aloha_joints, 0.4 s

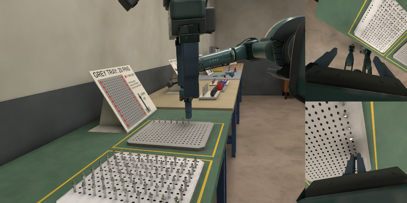R joints 78 95 -88 110 -92 81 -146, 335 -480 51, 1 0 -100, -32 -95 0, 7. L joints 112 37 -84 106 -68 103 -108, 397 126 268, 0 0 -100, 0 -100 0, 110. Torso joints 380. Base. Camera 436 520 319, 5 -98 -19, -100 -4 -7
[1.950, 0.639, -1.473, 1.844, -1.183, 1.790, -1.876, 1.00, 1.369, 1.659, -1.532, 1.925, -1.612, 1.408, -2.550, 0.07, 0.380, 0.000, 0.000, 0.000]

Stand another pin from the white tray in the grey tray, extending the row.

[1.950, 0.639, -1.473, 1.844, -1.183, 1.790, -1.876, 1.00, 1.355, 1.654, -1.542, 1.921, -1.620, 1.385, -2.548, 0.00, 0.380, 0.000, 0.000, 0.000]
